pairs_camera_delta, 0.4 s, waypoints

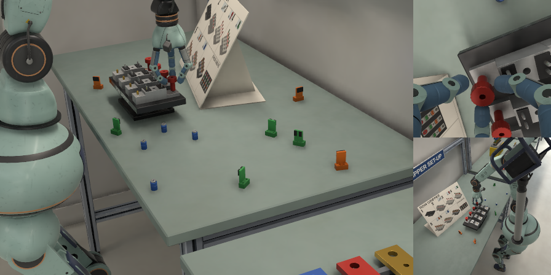R -94 -163 1770, 6 90 43, -87 -16 46, 32, tips 0 -25 146, 20 12 146, -20 12 147. Base. Camera 724, -6 -90 -43

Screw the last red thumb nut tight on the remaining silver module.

position x=+0 y=+0 z=+0 rotation rx=-2.2 ry=-34.1 rz=-16.3 grip=-11 thumb thumb_x=+0 thumb_y=+7 thumb_z=+0 index index_x=-5 index_y=-3 index_z=+0 middle middle_x=+4 middle_y=-3 middle_z=+0 | base forward=+0 left=+0 turn_left=+0.0
